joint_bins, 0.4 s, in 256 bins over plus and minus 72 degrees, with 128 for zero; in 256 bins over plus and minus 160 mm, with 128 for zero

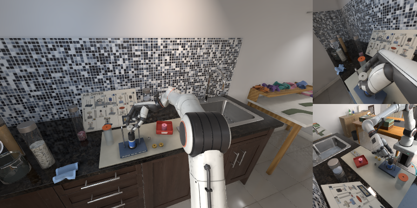R joints 10 26 81 29 95 -72, 641 141 169, -41 59 -69, 82 57 0, 18, tips 22 38 176, 21 92 178, 9 64 89, -14 61 79, -31 59 72. Torso joints 430. Camera 31 135 618, 86 -20 -46, -23 -97 0

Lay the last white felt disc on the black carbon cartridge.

128 128 128 128 128 127 6 128 128 128 128 128 128 128 128 128 128 128 128 128 128 128 128
